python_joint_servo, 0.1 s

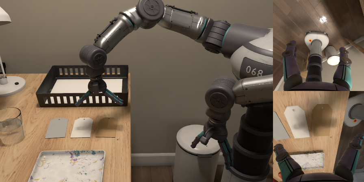R joints 125 44 13 70 -40 -61 -143, 367 -380 93, -4 4 -100, -72 69 5, 83, tips 0 -72 80, 8 70 83, -8 70 83. L joints 109 7 63 91 111 66 -14, 326 -5 101, 0 0 -100, 0 -100 0, 83, tips 0 50 96, 8 -49 97, -8 -49 97. Torso joints 263. Camera 807 200 558, -63 -60 -49, -69 72 0
right.servo_j([2.181, 0.775, 0.223, 1.220, -0.701, -1.057, -2.503])
right.gripper.move(0.083)
right.move_thumb(0.000, -0.072, 0.080)
right.move_index(0.008, 0.070, 0.083)
right.move_middle(-0.008, 0.070, 0.083)
left.servo_j([1.909, 0.116, 1.099, 1.593, 1.929, 1.158, -0.250])
left.gripper.move(0.083)
left.move_thumb(0.000, 0.050, 0.096)
left.move_index(0.008, -0.049, 0.097)
left.move_middle(-0.008, -0.049, 0.097)
torso.move(0.263)

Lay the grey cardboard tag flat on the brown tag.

right.servo_j([2.195, 0.774, 0.222, 1.220, -0.703, -1.070, -2.502])
right.move_thumb(0.000, -0.073, 0.079)
right.move_index(0.008, 0.072, 0.080)
right.move_middle(-0.008, 0.072, 0.080)
left.servo_j([1.918, 0.119, 1.108, 1.593, 1.937, 1.169, -0.253])
torso.move(0.239)
